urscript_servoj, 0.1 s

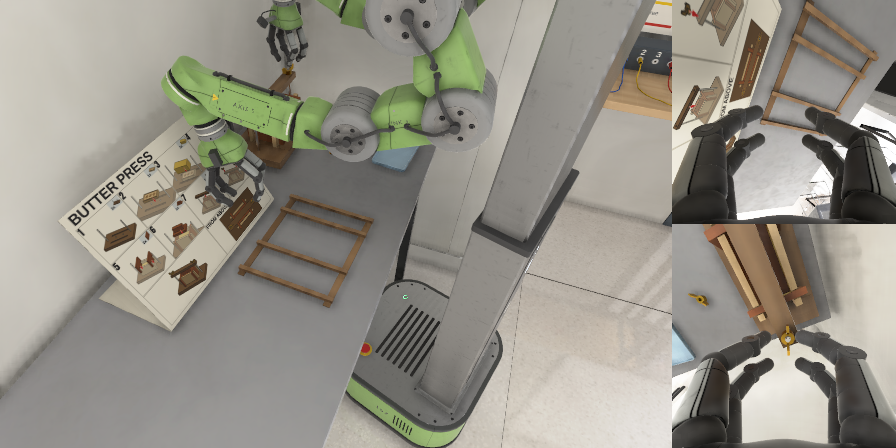R joints -6 40 12 57 126 140 136, 643 -141 202, 0 0 -100, 100 -8 0, 26, tips 18 -21 147, 18 21 146, -18 21 146, -18 -21 146. L joints 20 -30 86 44 67 -157 84, 376 308 160, -27 -7 -96, -78 -57 26, 46, tips 18 30 146, 18 -31 147, -18 -31 146, -18 31 146. Torso joints 807. Base. Camera -200 742 819, 41 -54 -74, -79 -61 0
servoj([-0.1013, 0.6904, 0.2158, 1.0034, 2.1939, 2.4483, 2.3748]) # right
rq_move(203) # right
set_thumb([0.018, -0.021, 0.147]) # right
set_index([0.018, 0.021, 0.146]) # right
set_middle([-0.018, 0.021, 0.146]) # right
set_ring([-0.018, -0.021, 0.146]) # right
servoj([0.3427, -0.5270, 1.5034, 0.7763, 1.1674, -2.7474, 1.4596]) # left
rq_move(163) # left
set_thumb([0.018, 0.030, 0.146]) # left
set_index([0.018, -0.031, 0.147]) # left
set_middle([-0.018, -0.031, 0.146]) # left
set_ring([-0.018, 0.031, 0.146]) # left
set_torso([0.807])
set_base([0.000, 0.000, 0.0000])

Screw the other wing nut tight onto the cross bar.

servoj([-0.1035, 0.6377, 0.2706, 1.0220, 2.1618, 2.4912, 2.1965]) # right
rq_move(204) # right
set_middle([-0.018, 0.020, 0.146]) # right
set_thumb([0.018, 0.031, 0.146]) # left
set_index([0.018, -0.032, 0.146]) # left
